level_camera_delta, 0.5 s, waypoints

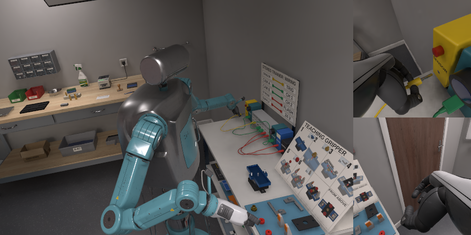R 142 671 583, 54 70 47, 66 0 -75, 12, tips 17 28 106, 18 66 108, 6 43 74. L 347 905 1687, 44 90 -6, 18 -15 -97, 2, tips 19 -34 106, 19 -58 108, 7 -45 62. Base. Camera 933, -6 45 89, 99 13 0

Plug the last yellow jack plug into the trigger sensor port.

R500500500500500500501t500499500i500500500m500500499 L510498501501507499498t501493497i501509495m500500500 B500500500
